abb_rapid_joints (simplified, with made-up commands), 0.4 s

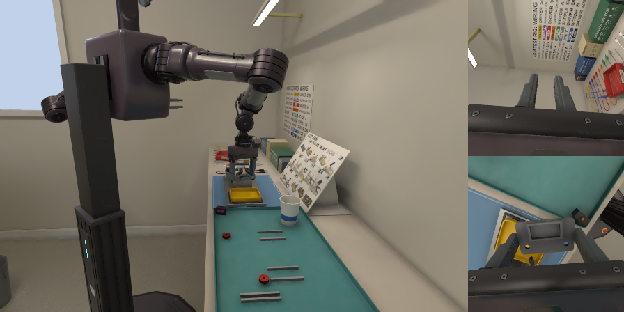R joints 76 77 -101 125 -71 -17 59, 323 -299 1015, -1 0 -100, -97 23 1, 83. L joints -49 34 28 141 -11 2 133, 448 262 1258, 94 -35 0, 0 0 -100, 24. Torso joints 916. Base. Camera -413 -919 1349, 72 65 -26, 67 -74 2
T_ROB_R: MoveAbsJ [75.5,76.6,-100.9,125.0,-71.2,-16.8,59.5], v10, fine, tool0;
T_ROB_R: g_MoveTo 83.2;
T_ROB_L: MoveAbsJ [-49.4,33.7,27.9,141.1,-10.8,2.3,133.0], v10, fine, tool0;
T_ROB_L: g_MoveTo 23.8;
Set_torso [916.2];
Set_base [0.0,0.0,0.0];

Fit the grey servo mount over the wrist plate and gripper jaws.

T_ROB_R: MoveAbsJ [83.0,57.6,-101.2,114.5,-76.0,-10.7,82.7], v300, fine, tool0;
T_ROB_R: g_MoveTo 76.7;
T_ROB_L: MoveAbsJ [-49.6,33.6,28.2,141.2,-10.9,2.3,133.1], v10, fine, tool0;
Set_base [0.0,0.1,0.0];
